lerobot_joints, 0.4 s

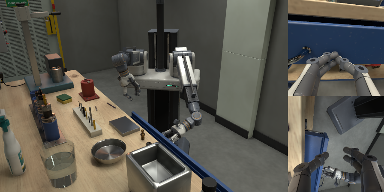R joints -4 102 28 17 -109 -143, 450 -72 965, -15 27 -95, -86 44 26, 36, tips 0 -27 145, 12 26 147, -12 26 146. L joints 18 63 94 82 -62 -20, 635 135 784, 61 -72 -33, -75 -66 2, 0, tips 0 6 144, 12 -2 144, -12 -3 146. Torso joints 591. Camera 1743 344 1563, -88 -24 -41, -25 97 -3
{"right_j1.pos": -4.2, "right_j2.pos": 102.4, "right_j3.pos": 27.7, "right_j4.pos": 17.2, "right_j5.pos": -109.3, "right_j6.pos": -143.0, "right_grip.pos": 29, "right_thumb_x.pos": 0.0, "right_thumb_y.pos": -26.9, "right_thumb_z.pos": 145.4, "right_index_x.pos": 11.5, "right_index_y.pos": 26.2, "right_index_z.pos": 146.5, "right_middle_x.pos": -11.5, "right_middle_y.pos": 26.4, "right_middle_z.pos": 146.5, "left_j1.pos": 17.8, "left_j2.pos": 62.6, "left_j3.pos": 94.2, "left_j4.pos": 81.9, "left_j5.pos": -61.7, "left_j6.pos": -20.1, "left_grip.pos": 0, "left_thumb_x.pos": 0.0, "left_thumb_y.pos": 5.6, "left_thumb_z.pos": 143.6, "left_index_x.pos": 11.5, "left_index_y.pos": -2.4, "left_index_z.pos": 144.3, "left_middle_x.pos": -11.5, "left_middle_y.pos": -2.8, "left_middle_z.pos": 145.5, "t1.pos": 591.2}

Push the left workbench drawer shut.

{"right_j1.pos": -4.2, "right_j2.pos": 102.4, "right_j3.pos": 27.8, "right_j4.pos": 17.2, "right_j5.pos": -109.3, "right_j6.pos": -143.0, "right_grip.pos": 29, "right_thumb_x.pos": 0.0, "right_thumb_y.pos": -27.5, "right_thumb_z.pos": 145.3, "right_index_x.pos": 11.5, "right_index_y.pos": 26.4, "right_index_z.pos": 146.5, "right_middle_x.pos": -11.5, "right_middle_y.pos": 26.6, "right_middle_z.pos": 146.4, "left_j1.pos": 9.9, "left_j2.pos": 63.3, "left_j3.pos": 133.3, "left_j4.pos": 88.3, "left_j5.pos": -55.1, "left_j6.pos": -20.5, "left_grip.pos": 0, "left_thumb_x.pos": 0.0, "left_thumb_y.pos": 5.5, "left_thumb_z.pos": 143.6, "left_index_x.pos": 11.5, "left_index_y.pos": -4.6, "left_index_z.pos": 145.7, "left_middle_x.pos": -11.5, "left_middle_y.pos": -2.5, "left_middle_z.pos": 146.2, "t1.pos": 591.3}
